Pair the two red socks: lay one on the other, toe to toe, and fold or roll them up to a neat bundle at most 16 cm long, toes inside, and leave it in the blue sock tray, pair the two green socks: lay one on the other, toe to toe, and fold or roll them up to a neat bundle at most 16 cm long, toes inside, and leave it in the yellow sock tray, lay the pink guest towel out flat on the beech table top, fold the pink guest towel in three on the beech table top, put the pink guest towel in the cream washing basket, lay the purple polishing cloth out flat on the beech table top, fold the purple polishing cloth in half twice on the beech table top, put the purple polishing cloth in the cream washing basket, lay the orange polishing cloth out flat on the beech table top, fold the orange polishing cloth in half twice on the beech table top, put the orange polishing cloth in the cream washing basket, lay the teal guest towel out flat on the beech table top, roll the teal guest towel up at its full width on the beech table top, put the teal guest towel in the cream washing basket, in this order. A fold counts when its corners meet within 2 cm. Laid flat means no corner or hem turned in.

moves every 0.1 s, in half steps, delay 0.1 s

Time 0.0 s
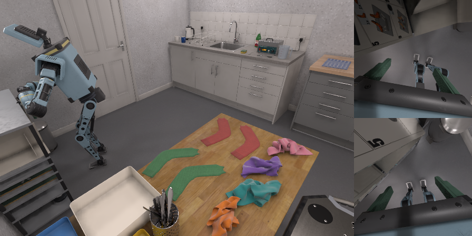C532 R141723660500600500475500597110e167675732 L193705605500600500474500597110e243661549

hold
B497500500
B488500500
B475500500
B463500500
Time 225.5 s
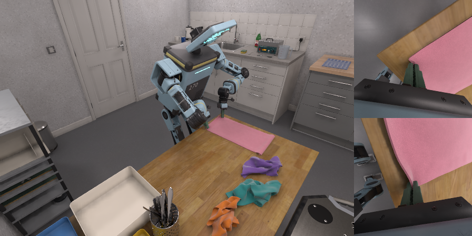C532 R552720552534590471565456438004e524658492 L588720589501599483500483401003e639652655

R518460480500500500500 L524458482
R529442473498500499500 L532442477
R539428465498500499500 L540432467503500499500
R546420460499500497500 L545424459
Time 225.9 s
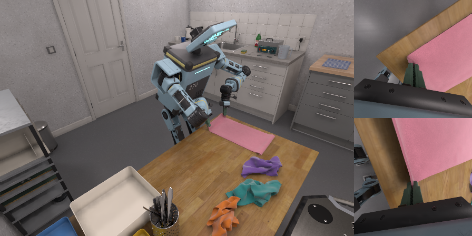C532 R555712549534589471565455439003e526652489 L593712586500599483500483401003e642647654

R551420456498500496500e506434466 L550422453504500498500e526454467
R553424452 L554422450
R555422449498500499500 L555420449
R554422446497500498500 L557420450503500499500
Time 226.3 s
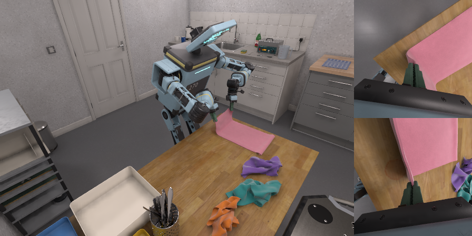C532 R566695539536588470564453439003e526639481 L603695576502599485500485401003e647638648

R555422449498500496500 L557422450504500498500
R555422449498500496500 L557422450
R556418447e490436481 L556422447e513456461
R556418447498500496500 L556422447501500498500
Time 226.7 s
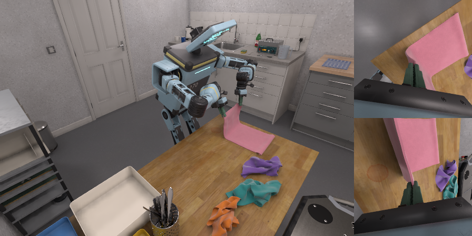C532 R578678528538587469563451440003e524626476 L616678565503599486500486401003e650630641

R557420445495500493500 L556422447492500493500
R557422445493500492500 L555422449483498490500
R559424446494500490500 L557422450479496488500
R560424449493500489500 L558420448479496488500
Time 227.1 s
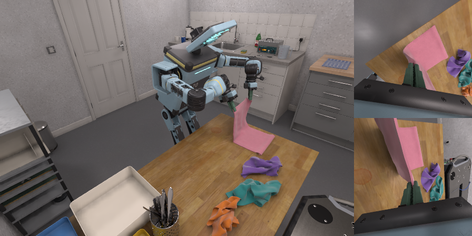C532 R590661517541585466561447441003e522614473 L627661554506598480500480402003e652622635

R557424450493500489500e496456500 L557422445478498490500
R554422450494500487500 L558422443478498490500
R554420450494500487500 L559422446476498489500
R553422448493498489500 L556424447476498489500
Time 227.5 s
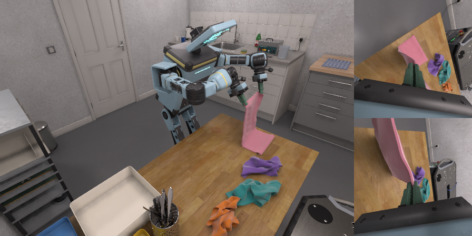C532 R601646507547580463558441444003e521605473 L638646544513594468500467405003e652616632

R556420447493498489500 L556420447476496489500e499472481
R555422444494500487500 L554422446478496490500
R553424445494500487500 L552422447478498490500
R553428445494500487500 L550424446477498487500
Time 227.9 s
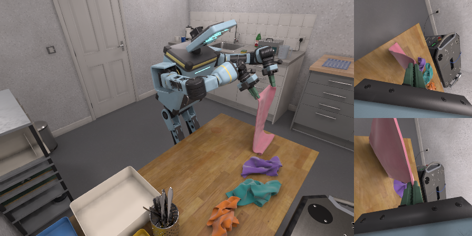C532 R613629496553575460553434447003e521599474 L651630532521586454499453412003e652610627

R554432446493498489500e511474513 L549428447476496489500
R554438446493498489500 L551434448476496489500
R553446448492500486500 L551444448476498489500
R551460451494500487500 L550462450476498489500
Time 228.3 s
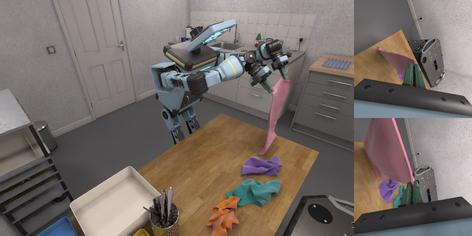C532 R626612482560567457547427451003e524594477 L663612519529574440496438422003e651606621

R547472455494500487500 L546474453476496489500
R540486463493500489500 L539486460478498490500
R528500475495500493500 L528498472486498492500e500506496
R517502487 L516504484
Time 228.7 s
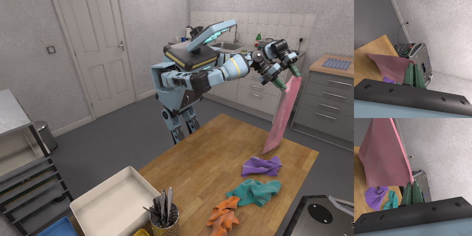C532 R635606474565561454541421454003e528594480 L672606510535563431493428431003e650607616

R508502493
R501498498 L499498497
hold
L500502500
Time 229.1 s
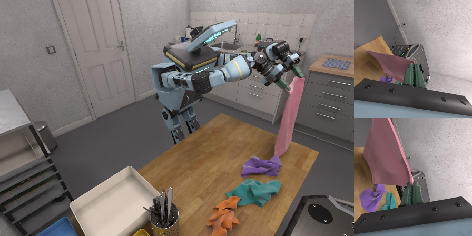C532 R638606471566559454540420455003e529595480 L675606507537559428492425434003e650607616

hold
hold
hold
hold
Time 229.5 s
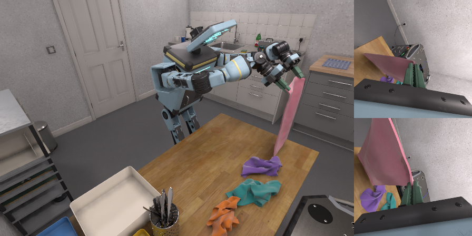C532 R638607471566559454539420455003e529595480 L675606507537559428492425434003e650607616

hold
hold
hold
hold
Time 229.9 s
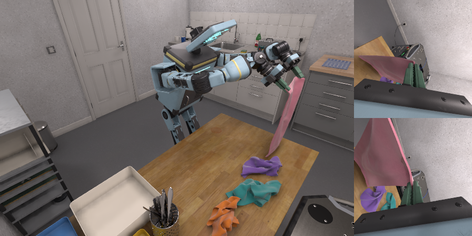C532 R638607471566559454539420455003e529595480 L675606507537559428492425434003e650607616

hold
hold
hold
R498502503e495494497 L496502502
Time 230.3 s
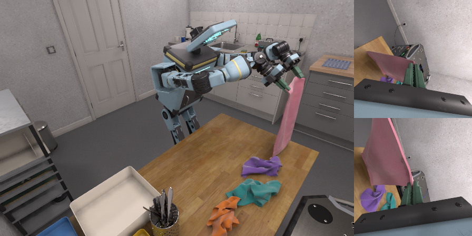C532 R638607471566559454539420455003e529595480 L675606507537559428492425434003e650607616

R491508511 L491506508
R475516523502500504500 L475514523507502504500
R460518533505500507500 L461518535516504509500
R447526543506500510500 L450530547522504510500e501490522
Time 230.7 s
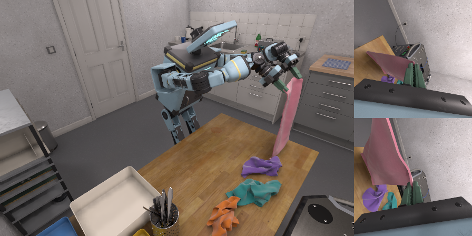C532 R636608473566560454540421454003e528594479 L672608509536561429492426433003e651609617

R441530549505500512500 L442534552524502511500
R442530552506500513500 L441534554522502510500
R440542551506502513500 L440546551524502511500
R440548551507502511500 L439550550524502511500
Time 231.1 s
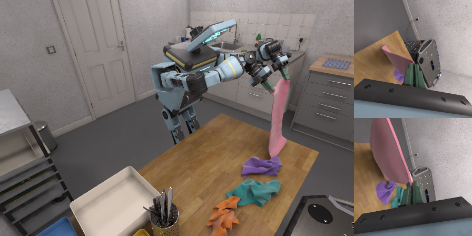C532 R624614483561567457547426451003e522594476 L660614520530573439496437422003e651608622

R438560552507500511500 L436558551524504511500e503506518
R436570551506500513500 L438566552524504511500
R436576551506502513500e488522489 L440570551524502511500
R439578553507502511500 L439576553523502513500
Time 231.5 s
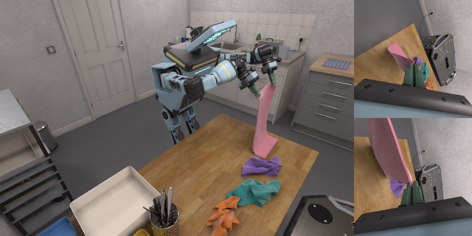C532 R610626494555573459552432448003e519599472 L647626531523584451498450413003e652610627

R439580553507500511500 L441582554524502511500
R437580554506500513500 L442582552524502511500
R434582554506502513500 L442586552524502511500e497524512
R437584554506500513500 L441586554524504511500
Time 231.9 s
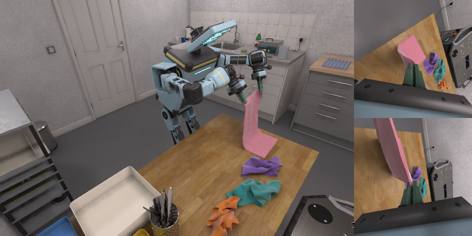C532 R597643506549579462557439445003e517605471 L635643542515593465500465406003e652616630

R439584553507500511500 L441582554524504511500
R441588554508500514500 L442586557524502511500
R444584553507502511500 L443584555520502509500
R446586554505500507500 L445584556512502507500
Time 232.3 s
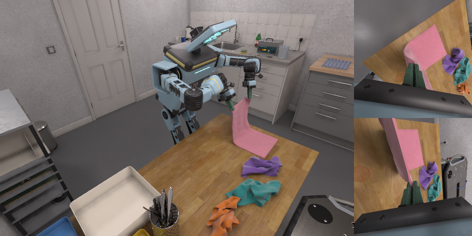C532 R584661517542585466561447442003e518615471 L622661554507598481500481402003e652622632

R447584552501500505500e519552515 L446582554504500505500e494534531
R447582555502500504500 L446582554
R447580552502500504500 L447582555499500502500
R448580551 L449578552
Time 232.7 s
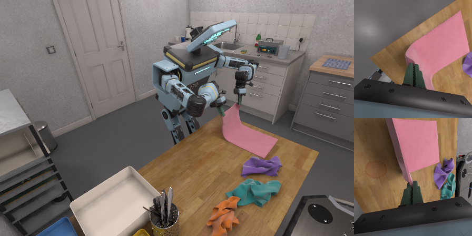C532 R572679529538587468563451440003e522627475 L610680565503599486500486401003e650631638

R450580550502500504500 L450576550499500502500
R451580548e510562531 L450578550499500502500
R453580545 L453580549499500502500
R458578540502500501500 L459578543497500501500e480538530
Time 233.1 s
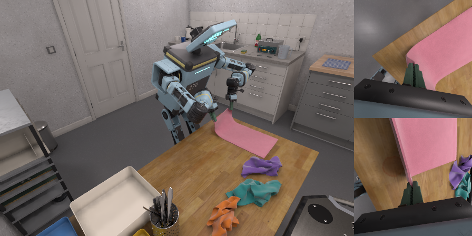C532 R561697539536588470564453439003e524641481 L599697576502599485500485401003e647640645

R462574538502500504500 L465576540499500502500
R468566532502500504500 L472568532499500502500
R474556524502500504500 L476560525499500502500
R481546517 L481546517
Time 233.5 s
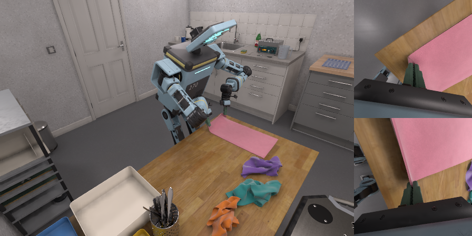C532 R553712547535589470565454439003e524653488 L591713585501599484500484401003e642648651

R489538512503500502500e498516511 L489534512499500502500
R494522506 L494518506
hold
L500502500
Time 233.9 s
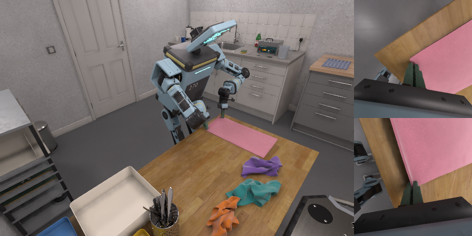C532 R551720550534590472565456438004e523657490 L589720587500599483500483401003e640652653

hold
R500502500501500503506 L500502500500500500514
R498502503505500507500 L500500504503500499507
R497500505509500512508 L500500507504500500512
R495498504513500514500 L499500506506500501500
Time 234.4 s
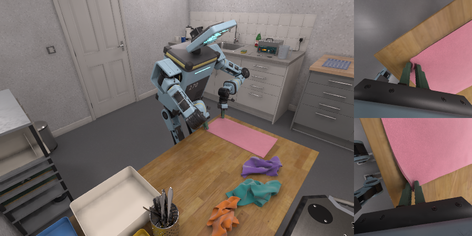C532 R550720550532591473566458438009e523657490 L588721588500599484500484401017e640652653

R495498504513500514509 L500502507507500500512
R495498504513500514500 L500502507507500500500
R493498508511500513500 L501500510507500500500e504494493
R489500512507500508500 L500500516
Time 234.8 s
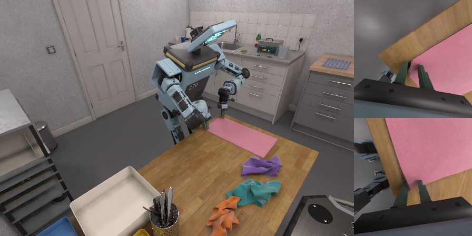C532 R549720551522596481570471434026e521655487 L588721590500599488500488401027e640652652

R485500514 L500502523
R483500518 L499502525
R482500520 L500500523
R482502520 L499500525
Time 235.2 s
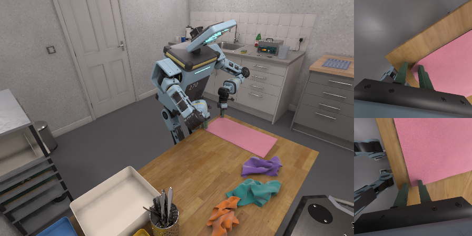C532 R546720554519597484571475434026e521657488 L588721594500600490500490400027e640651655

R483498518502500501503 L500498523500502500503
R492482507502500504500 L505486512502514501500
R503466495505500507504 L508472493503524499506
R516458479507502508500e503464474 L516464477505530499500
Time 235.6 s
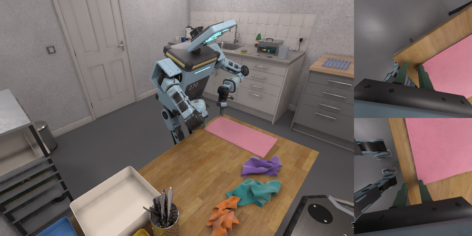C532 R543718558518597485571477433029e521658490 L589720598500600490496490401027e640648659

R527456469507502508503 L522460466505532499508
R535456463507502508500 L526456459505532499500e525472457
R541460457507502508503 L530456453504530498500
R547466451509502508500 L534462446504530498500
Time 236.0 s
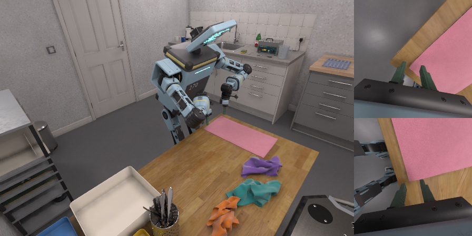C532 R548709552512599490571484432036e521650483 L593711592499600494474494404037e644643652

R551470448509502508503 L535468444505532499505
R550476450507502508500 L533472447505532499500
R548480454507502508503 L530476453505530499503
R541484461507500508500 L527480460505530499500
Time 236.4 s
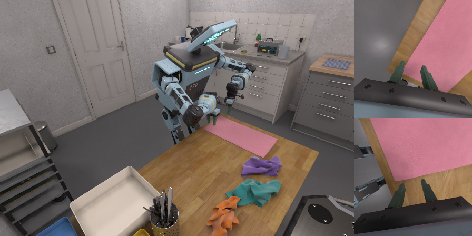C532 R559703541505600495571493430042e518641477 L600704580499600497452498412042e648639642

R531488467506500506500 L523484467504528498500
R517494482504502505500 L514490480501518498500
R506498494502502501500 Le502490492
hold
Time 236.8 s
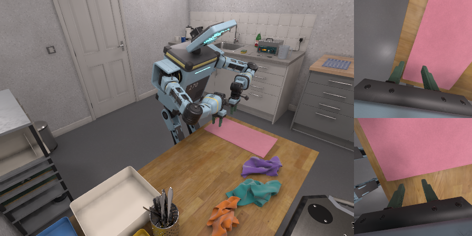C532 R565700535501600500571499429045e517638475 L605700574500600500437500422045e649636636

hold
R500500500
hold
hold
L500502500
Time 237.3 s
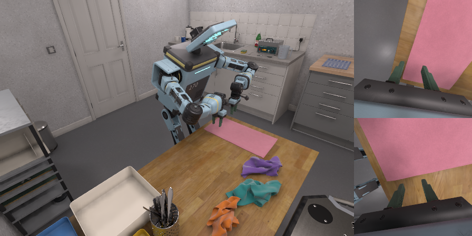C532 R566700534500600500570500429045e517638475 L605700574500600500436500423045e649635636

hold
hold
hold
R508502493 L508502493500516500500
R518502485 L516502484502532501500
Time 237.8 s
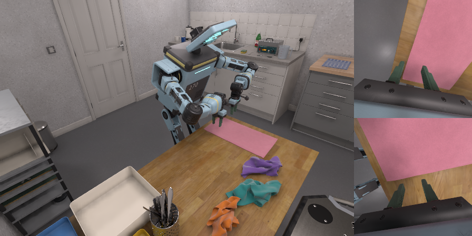C532 R566700534500600500570500429045e517638475 L605701574500600500436500423045e649635636

R525502480 L521502475502536501500
R529502478 L525502473500536500500
R532504472e509488501 L529502470500538500500
R536504470 L531502467500538500500
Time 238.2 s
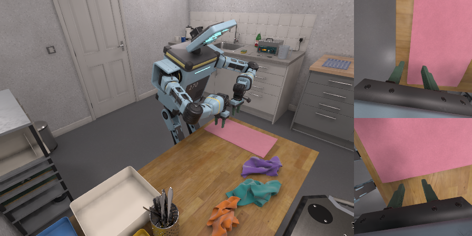C532 R570700531500600500571500429045e517637475 L609701569500600501419500441045e649634633

R539504469 L534504464500536500500
R540504467500500500504 L535506463500536500504
R541504466 L536508461498536499500
R543504465 L539508460498536499500e501490475
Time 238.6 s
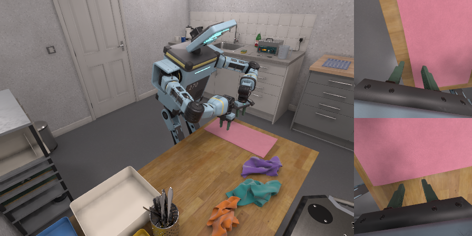C532 R579701524500600500571500429047e519636476 L617702562500600501406500466047e650632629

R544502463 L540508459500538500497
R544502463 L541504457500538500500
R547504463 L540504459500536500500
R549506464 L542506460500536500500
